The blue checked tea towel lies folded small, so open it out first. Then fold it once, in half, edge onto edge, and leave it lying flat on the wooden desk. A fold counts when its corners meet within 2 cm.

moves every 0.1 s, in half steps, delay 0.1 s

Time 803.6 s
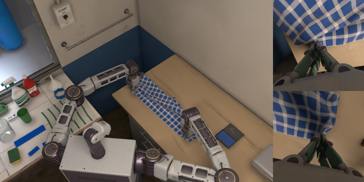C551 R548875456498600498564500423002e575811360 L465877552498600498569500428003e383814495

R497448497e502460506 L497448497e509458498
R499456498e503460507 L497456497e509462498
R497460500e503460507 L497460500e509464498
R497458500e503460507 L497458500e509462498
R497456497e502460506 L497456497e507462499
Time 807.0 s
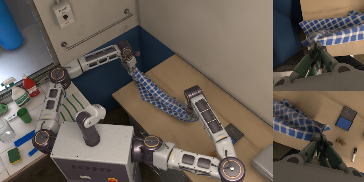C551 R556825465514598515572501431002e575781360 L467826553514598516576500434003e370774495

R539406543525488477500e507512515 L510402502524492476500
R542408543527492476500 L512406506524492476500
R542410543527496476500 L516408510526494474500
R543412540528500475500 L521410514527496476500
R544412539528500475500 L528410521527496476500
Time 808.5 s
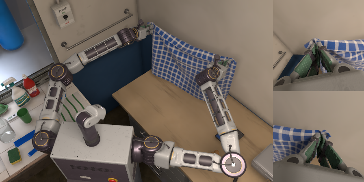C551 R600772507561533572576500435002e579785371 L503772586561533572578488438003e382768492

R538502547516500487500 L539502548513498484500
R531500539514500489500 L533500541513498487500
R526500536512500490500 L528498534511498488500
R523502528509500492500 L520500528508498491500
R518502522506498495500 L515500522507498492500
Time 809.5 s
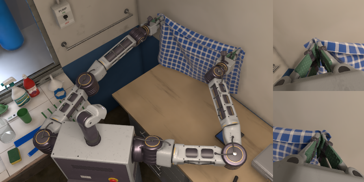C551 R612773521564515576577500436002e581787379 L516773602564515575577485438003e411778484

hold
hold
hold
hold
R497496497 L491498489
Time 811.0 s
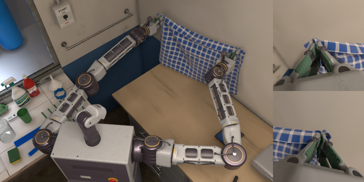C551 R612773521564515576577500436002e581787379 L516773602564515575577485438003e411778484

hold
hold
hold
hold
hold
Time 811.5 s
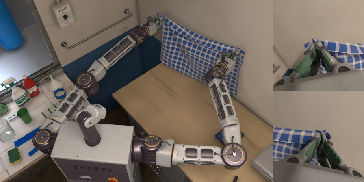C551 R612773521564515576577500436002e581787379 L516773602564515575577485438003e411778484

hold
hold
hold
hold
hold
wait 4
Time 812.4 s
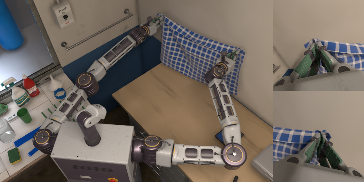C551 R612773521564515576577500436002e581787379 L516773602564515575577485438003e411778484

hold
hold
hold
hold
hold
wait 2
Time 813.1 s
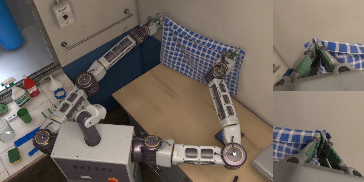C551 R612773521564515576577500436002e581787379 L516773602564515575577485438003e411778484

hold
hold
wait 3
R495524497497500503500 L489524486497500503500
R492554493494502505500 L485556484495498507500
R487576490489500509500 L478580479490498510500
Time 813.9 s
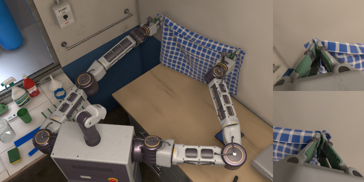C551 R612778521563518575576500435002e581787378 L516777601564517575577485438003e406779487

R482586484484500513500 L475590472486500514500
R474584467480500516500 L466586461481502518500
R462574453477500519500 L461578452476502522500
R454568442474500521500e494494477 L455568444474502526500
R448562439475500523500e494498479 L453562438474504526500
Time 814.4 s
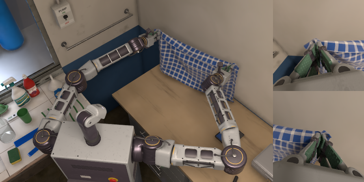C551 R605801513559539570576500435002e579784371 L508801592559539571579488440003e389780493

R445560439473500524500 L451562439474504526500
R447560440472500523500 L451562442473502527500
R450564441470500524500 L451564442474502526500
R452564444470500524500 L454564442476502524500
R456562448471502521500 L455564444479502525500
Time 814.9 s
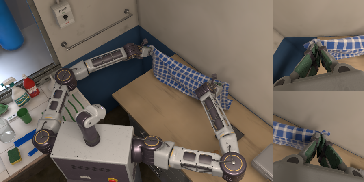C551 R591819497548568556576500435002e577781364 L495820577547567557581493441003e377780496

R455560451469502522500 L456562445479502525500
R460558453469502522500 L456560448480502523500
R459558456469502519500 L457560447483502524500
R458558454468502518500 L456560445483502524500
R455558451468502518500 L455562444482502525500
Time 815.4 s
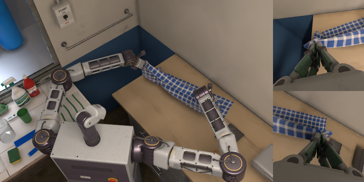C551 R579839483532590530575495435002e577781366 L482839561529585543580502441003e372781496

R454558450468502518500 L454564442482504525500
R452560446468502518500 L451564439482504525500
R448562442471504515500 L449564436483502527500
R445560439474504513500 L447562437484502525500
R445556434478502510500e502508509 L449560436483504524500
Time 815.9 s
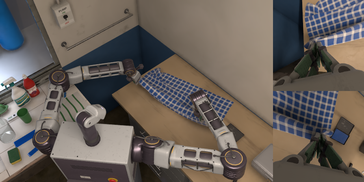C551 R567855469519598506575489435002e578782369 L470856546510595530578511438003e369784497

R442554431479500506500e501508504 L449556436483504524500e501506502
R442550431481502505500 L450550438485502523500e506504501
R442546431484502505500 L450546441486502521500e501514502
R442550431485500504500 L450552440487502518500e498518501
R442550434491500505500 L452552444487502516500e493518501
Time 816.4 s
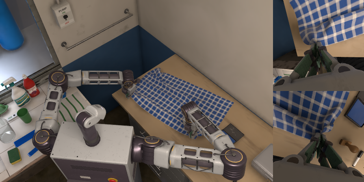C551 R552870451513598488575482436002e578782368 L456872530491598517573518434003e366787497

R457542450503502513500 L463542458483504501500
R476528468515502522500 L476526473477504485500
R487518480516500520500 L482520484478504482500
R491506489514500514500 L489508493484502487500
R496502495508500509500 L495504497492500493500
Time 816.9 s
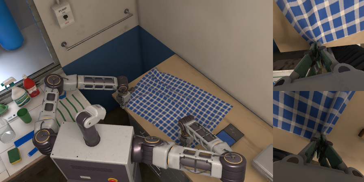C551 R543880441500600494576496435002e574775359 L448881521496600500571503430003e357793497

R499498498503500503500 L499498498497500497500
L499498498
R499498498
hold
hold
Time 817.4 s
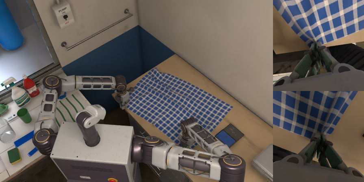C551 R543880441497600496576500435002e574775359 L448882521498600498571500430003e356794496

hold
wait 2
R499500498 L499498498
R500502497 L498500501
R500504497 L497502503
R499496498 L499496498
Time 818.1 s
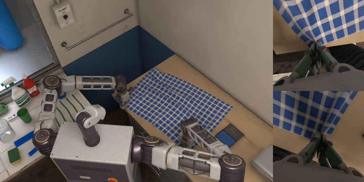C551 R544881440497600496576500435002e574775359 L448882522498600498571500430003e356794496

hold
hold
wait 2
L496496498
hold
L498498501
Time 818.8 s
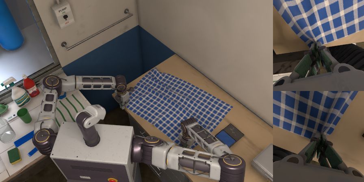C551 R544880441497600496576500435002e574774359 L448882521498600498571500430003e356794496

L497502503
hold
R497498497 L497502500
L499504498
L499504498
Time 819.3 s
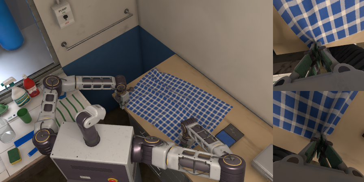C551 R544880440497600496576500435002e573774359 L448883522498600498571500430003e357795496

R499498498 L499502498
L497502497
L497502497
L497502500
L497504500
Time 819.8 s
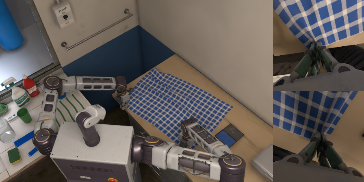C551 R544880440497600496576500435002e573774359 L448885522498600498571500430003e357795496

L497496497
hold
L497498500
hold
hold
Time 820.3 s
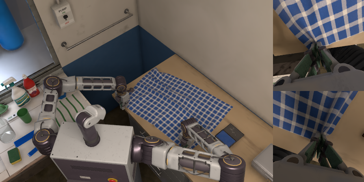C551 R544880440497600496576500435002e573774359 L448884522498600498571500430003e357795496

L499498498
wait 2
R500498497500500500520 L497500500500500500519
R507498492 L489498506
R513496484500500500540 L482496512500500500540
R518496481500500500528 L477498516500500500529
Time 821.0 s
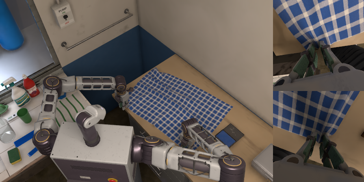C551 R546880439497600496576500435037e572773357 L447884524498600498571500430036e355795496

R519496479500500500532 L477500519500500500533
R519500479 L477502519
R521502481 L478504518
R511500488 L488500510
hold
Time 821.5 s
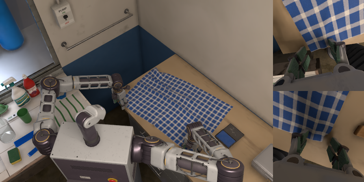C551 R551881434497600496576500435069e570769353 L442885529499600498571500430069e352796496

hold
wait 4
R496498498
hold
hold
R499496498
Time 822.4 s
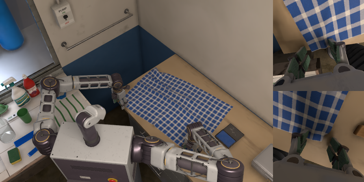C551 R550881434497600496576500435069e570770353 L442885529498600498571500430069e353795496

R500492500 L497494497
R503468503 L497470500
R506440508 L498442504
R515424519502506499500e489502483 L502420509500494500500
R524424530502514499500e498512491 L507416512500486500500
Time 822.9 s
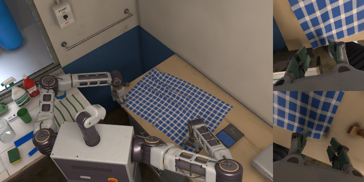C551 R552870437497600497575500434069e567768349 L442874530498600498573500431069e351791496

R526442533502522499500 L515434519502476499500
R525464528500528497500 L519458521502468499500
R520476525500532497500 L519474518502464496500
R515480522502534499500 L517478517502464496500
R514484517502534499500 L514482517503464497500
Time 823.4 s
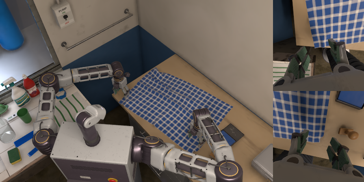C551 R559861445498600498555499416069e568770350 L447863535501600499590499455069e355787496

R514486517502532499500 L515482516503464497500
R515488519500532497500 L518484516502464496500
R515490519500534497500 L518488519502464496500
R517490517503534497500 L518490519503466497500
R515490519503532497500 L518490519505464496500
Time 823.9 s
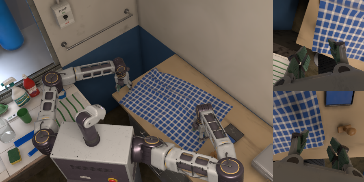C551 R564858450499600500525500403069e571772354 L453860541503600502599498489069e361786497

R515492519502532499500 L518488519505464496500
R516492520502534499500e513518520 L519490521503464495500
R519492523502534499500 L522492524503464495500e534496501
R523492528499534498500 L523494525503466495500
R524494530499534498500 L524492527503466495500
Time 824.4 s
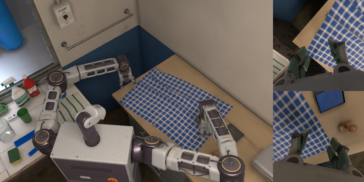C551 R570857457500600500493500400069e574775359 L459858548505600506597493523069e368785497

R525494531502534499500 L525496528504464492500
R525494531502534499500 L527494530502466490500
R525494534502536499500 L526494533504466489500
R526494536502536499500 L529494533504466489500
R528494534500534500500 L529494533504466489500
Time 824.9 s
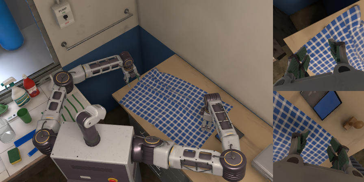C551 R578856467500600500459500409069e578780367 L467858557511599511583485554069e376787496

R526496533500534500500 L531494532504466489500
R525496534502534499500 L529496530504468489500
R519494526502526499500 L522496524505474491500
R511494517502518499500 L513494516505482493500
R503494507 L503494507
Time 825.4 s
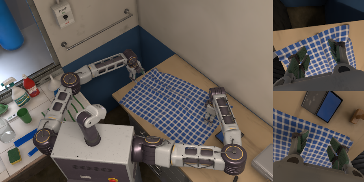C551 R584856476500600500436500423069e580784375 L475857565515597517564477573069e385789495

L497496500502498499500
R497496497500500500500
L497496497500500500500
L497496497
R496498498500498500503
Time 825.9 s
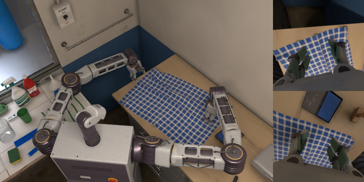C551 R584856476500600500435500424069e580784375 L475857565515597518563477574069e385789495

R488500489502490499500
R478502479502480499504
R472504471503474497500
R468506467504468499504
R467506465503466500500
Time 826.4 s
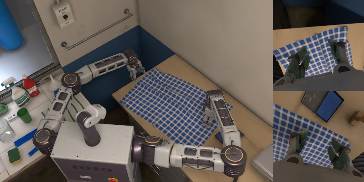C551 R579858470501600502452503412079e578780369 L475857565515597518563477574069e385789495

R464504465503466500503e491492476
R465506466504466499500
R465506466504464499503
R464508465502466499500
R464508465503466500503
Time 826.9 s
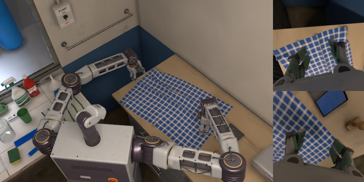C551 R570860461501600506484506402085e575776360 L475857565515597518563477574069e385789495

R467510465503466500500
R466512464503466500500
R466512464503466500500
R466516464503466500500
R466522464503466500500
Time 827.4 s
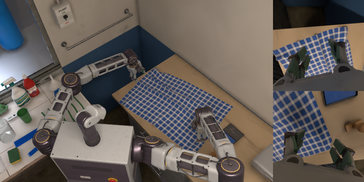C551 R561865452499600509517509402088e570770353 L475857565515597518563477574069e385789495

R467530462503464500500
R467546462504464502500e494498492
R467560462504468502500e500502500
R473554470503474500500
R482536478501482502500
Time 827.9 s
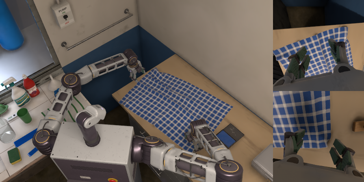C551 R553878443495599511546512412088e568769351 L475857565515597518563477574069e385789495

R490518488501492502500
hold
hold
hold
hold
R499500498
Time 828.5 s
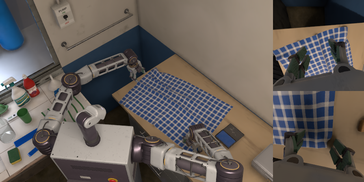C551 R552881441494599511549513414088e568768351 L475857565515597518563477574069e385789495

R499502498
R497502500
R499500498
R497500497
R497502497
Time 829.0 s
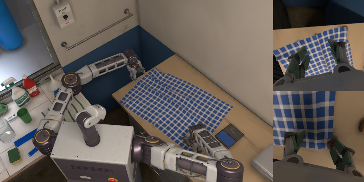C551 R552882441494599511549513414088e569769352 L475857565515597518563477574069e385789495

hold
R499502498
R499502498
R499502498
hold
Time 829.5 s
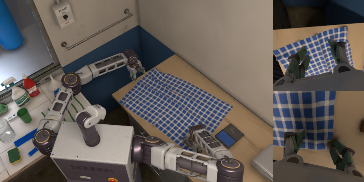C551 R552884441494599511549513414088e569769353 L475857565515597518563477574069e385789495

R496500498
R496502498
R497496497
hold
hold
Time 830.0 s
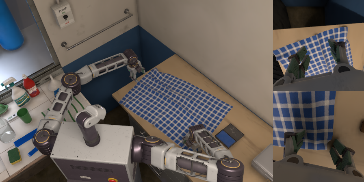C551 R552884441494599511549513414088e569769353 L475857565515597518563477574069e385789495

hold
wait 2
R493496503
R489496509
R489496512
R492496512
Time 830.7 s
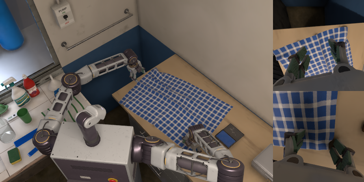C551 R550884443494599511549513414088e570770354 L475857565515597518563477574069e385789495

R493492508
R492486506
R492482506
R492482509
R490482510
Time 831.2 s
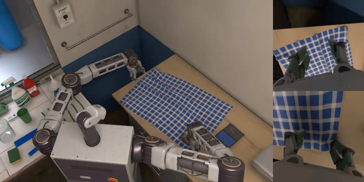C551 R549881445494599511549513414088e571771355 L475857565515597518563477574069e385789495

R490484510
R490488513
R488490514
R492492509
hold
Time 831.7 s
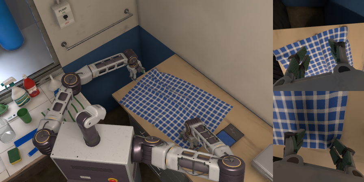C551 R547878449494599511549513414088e572773357 L475857565515597518563477574069e385789495

hold
hold
R494496505 L475502482497500503490
R490494513 L453510464495500507474
R487496516 L435514455493498511500
R487498516 L428518445490498513460
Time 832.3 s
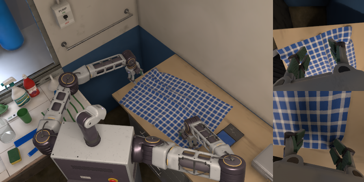C551 R546878451494599511549513414088e574774359 L469859560512598516564481574069e376787496

R488502514 L424524441489500512460
R490506513 L425526439489500512460
R492510512 L430530438487498513500
R493508508 L434538440489498512460
R494506505 L444554450492500509462
